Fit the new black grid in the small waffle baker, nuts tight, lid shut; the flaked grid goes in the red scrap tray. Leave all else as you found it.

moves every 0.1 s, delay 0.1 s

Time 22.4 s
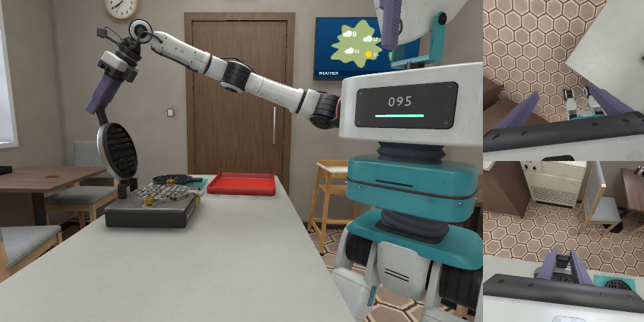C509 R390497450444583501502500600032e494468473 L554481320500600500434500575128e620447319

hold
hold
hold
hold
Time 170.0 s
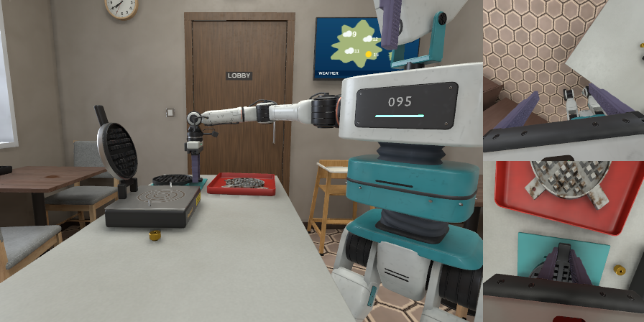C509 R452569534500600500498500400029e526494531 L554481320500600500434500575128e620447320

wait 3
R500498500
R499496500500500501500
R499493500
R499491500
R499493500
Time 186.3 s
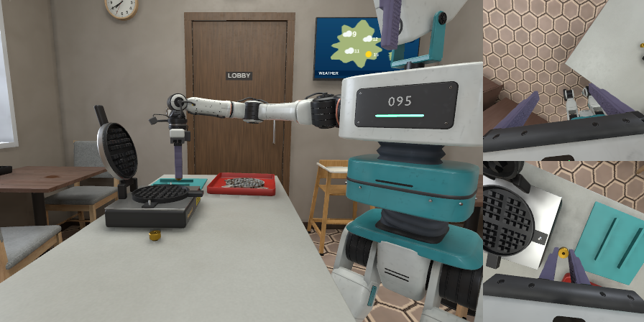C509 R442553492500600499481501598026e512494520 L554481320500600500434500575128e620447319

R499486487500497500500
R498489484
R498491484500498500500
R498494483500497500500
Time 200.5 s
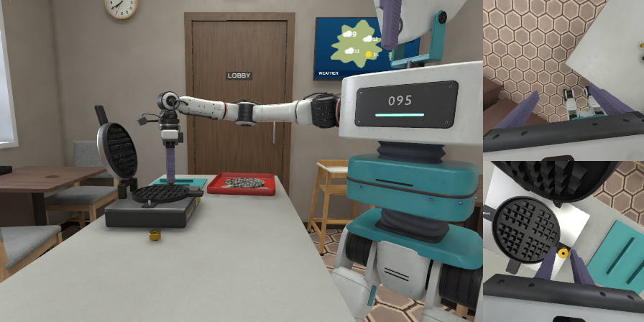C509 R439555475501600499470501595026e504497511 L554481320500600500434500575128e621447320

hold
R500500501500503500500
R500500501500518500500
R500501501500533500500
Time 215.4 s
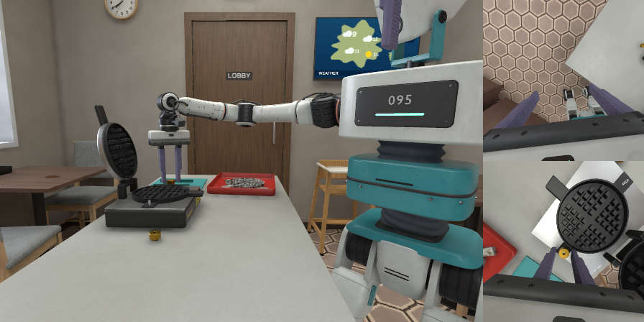C509 R439556475500600500424501435038e504497511 L554481320500600500434500575128e621446319

R500499499500450500500e500496501 Le500500501
R500499499500451500500
R499499500500451500500
R500501500500450500500
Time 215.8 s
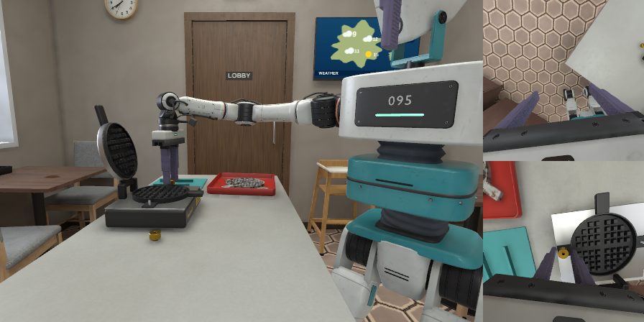C509 R439555475500600501489501401038e504496511 L554481320500600500434500575128e621446320

R500501500500450500500
R500501501500451500500
R500501501500451500500
R500500501500451500500
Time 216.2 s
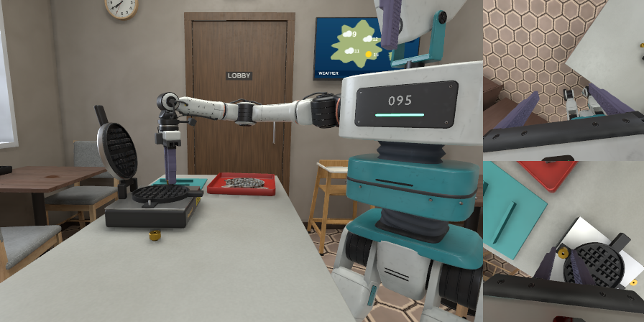C509 R439556475500600501560501420038e504497511 L554481320500600500434500575128e621446320

R500500501500450500500
R500500500500450500500
R500500499500451500500
R500499499500451500500
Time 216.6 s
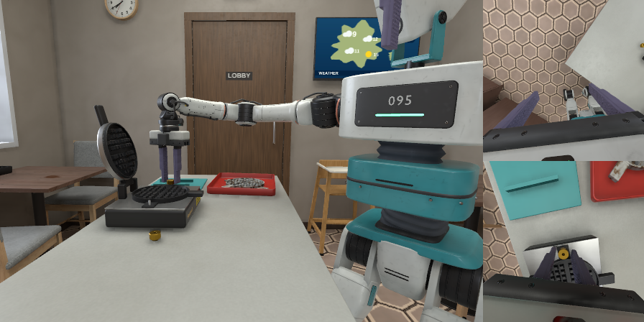C509 R439556475499600500598501483038e505497512 L554481320500600500434500575128e621446320

R500499500500450500500
R500500501500450500500
R500500501500451499500
R500500500500451499500
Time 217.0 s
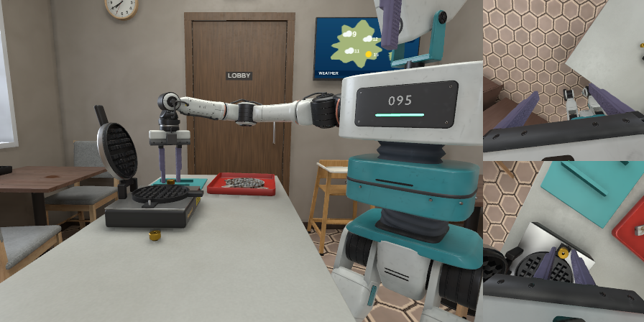C509 R439556475499600499584501555038e505497512 L554481320500600500434500575128e621446320

R500500499500450500500
R500501500500450500500
R500500501500451500500
R500500500500451500500
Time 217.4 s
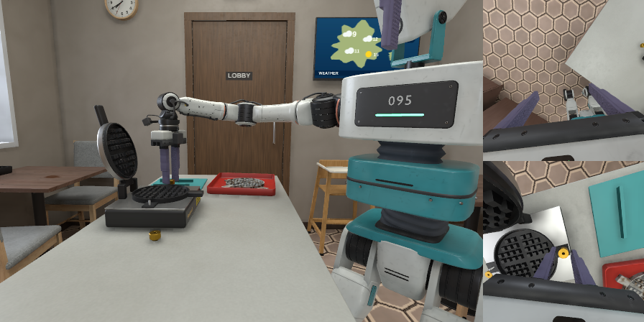C509 R439556475500600499523501597038e504497511 L554481320500600500434500575128e621446320

R500500500500454500500
R500501500500471500500
hold
hold
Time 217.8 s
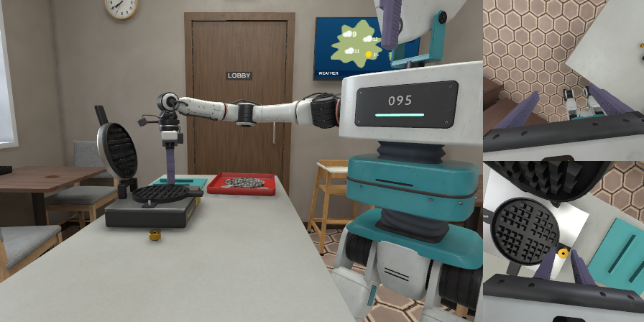C509 R439556475501600499470501596038e504497511 L554481320500600500434500575128e621446320

hold
R500500500500500500462
hold
hold
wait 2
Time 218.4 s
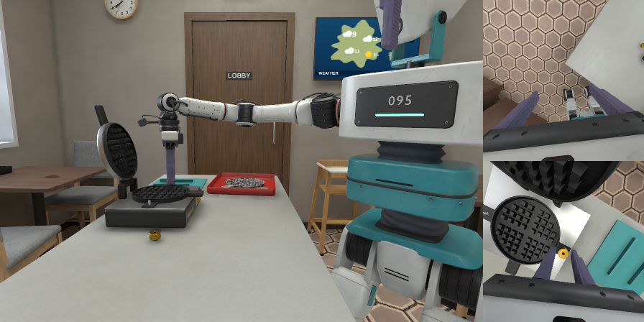C509 R439556475501600499470501595026e504497511 L554481320500600500434500575128e621446320

hold
hold
hold
R500500500500509500500
R500500500500526500500
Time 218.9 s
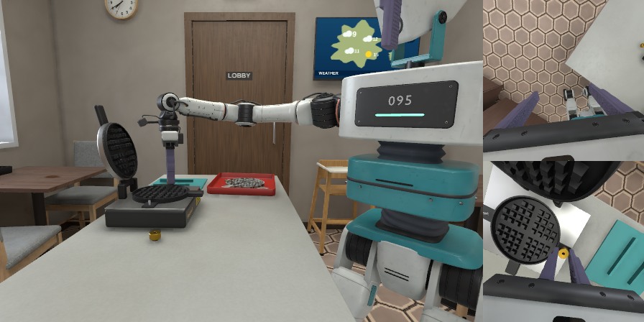C509 R439556475501600500475501597026e504497511 L554481320500600500434500575128e621446320

R500499500500537500500
R500499500500540500500
R500499500500541500500
R500499500500541500500
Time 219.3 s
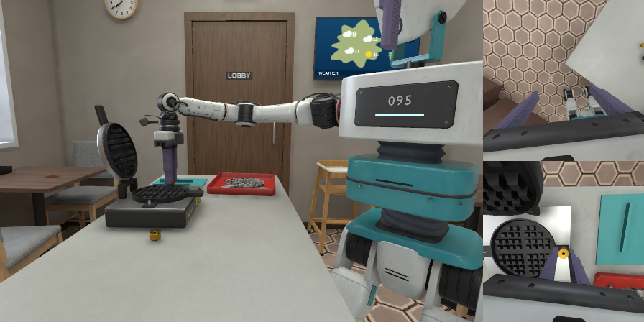C509 R439556475500600499534501594026e504497511 L554481320500600500434500575128e621446320

R500499500500541500500
R500499500500541500500
R500500501500536500500
R500499501500527500500
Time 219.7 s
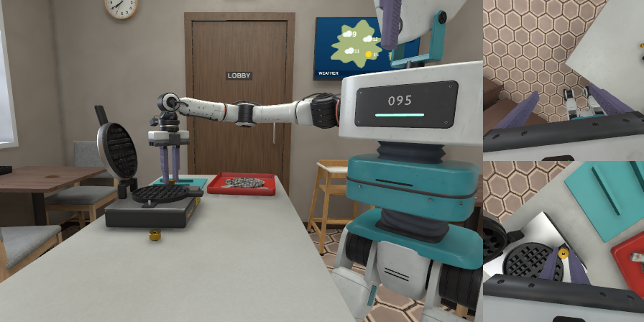C509 R439556475500600499581501559026e505498511 L554481320500600500434500575128e621446320

R500499501500526500500
R500499501500533500500
R500499501500540500500
R501499501500542500500
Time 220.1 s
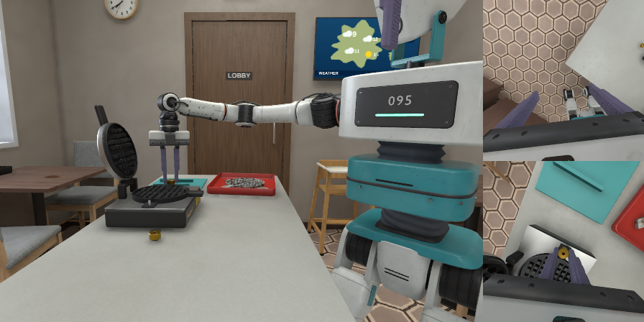C509 R439556475499600499599501514026e505498511 L554481320500600500434500575128e621446320

R501500501500542500500
R501500501500542500500
R501500501500542500500
R501500501500542500500
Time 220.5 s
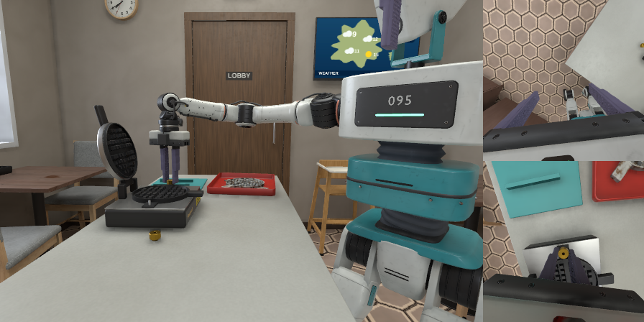C509 R439556475499600500588501452026e505498511 L553481320500600500434500575128e621446320

R501500501500542500500
R501500501500543499500
R501499501500543499500
R501499501500542499500
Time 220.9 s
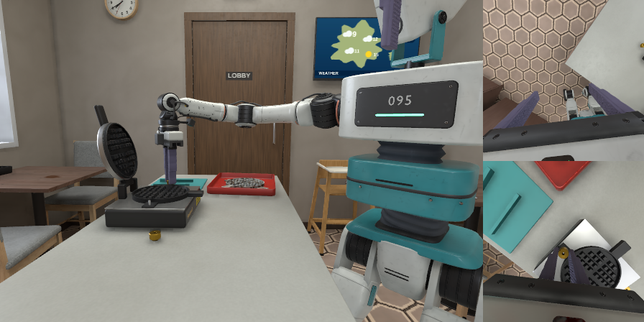C509 R439556475499600500541500409026e504498511 L553481320500600500434500575128e621446320

R501499501500542500500
R501499501500542500500e500498501
R501499501500542499500
R501499501500542499500
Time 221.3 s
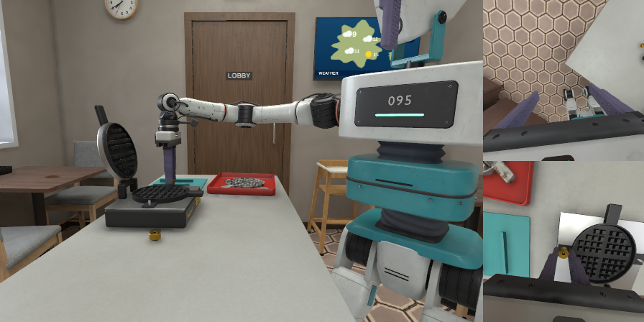C509 R439556475500600500479500402026e504498511 L553481320500600500434500575128e621446320

R501499501500537500500
R501499501500528500500
R501499501500526500500
R501499500500532500500
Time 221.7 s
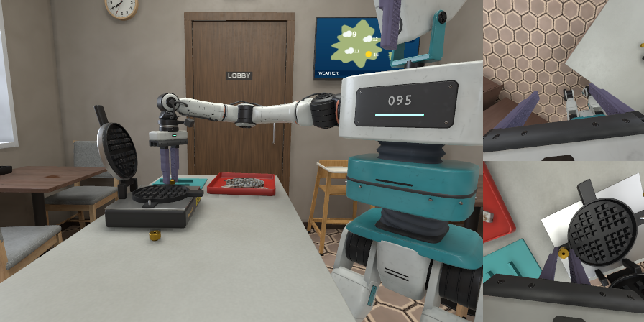C509 R439556475500600500436500423026e504498511 L553481320500600500434500575128e621446320

R501499500500538500500
R501499500500541500500
R501499500500541500500
R501499500500541500500
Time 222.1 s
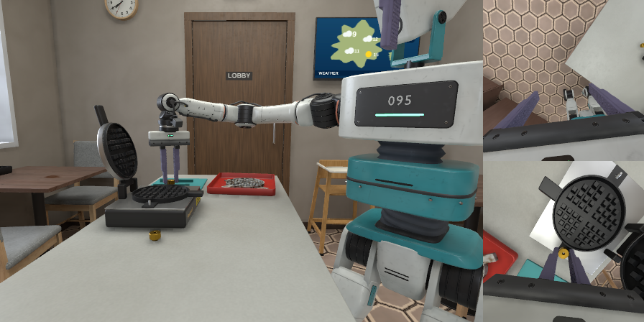C509 R439556475500600500404500473026e504498511 L553481320500600500434500575128e621446320

R500499500500541500500
R500499499500541500500
R500499499500541500500e499498500
R500499500500541500500
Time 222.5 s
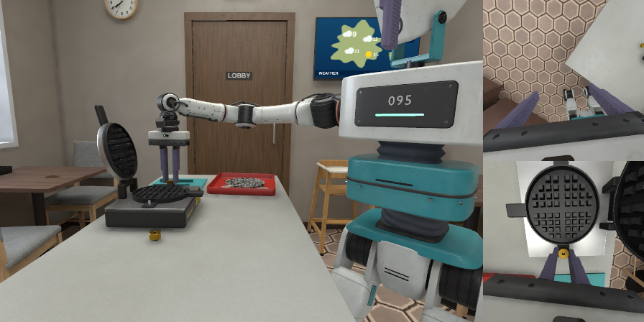C509 R439556475500600500406500535026e504498511 L554481320500600500434500575128e621446320

R500499500500531500500
R500499500500515500500
hold
hold
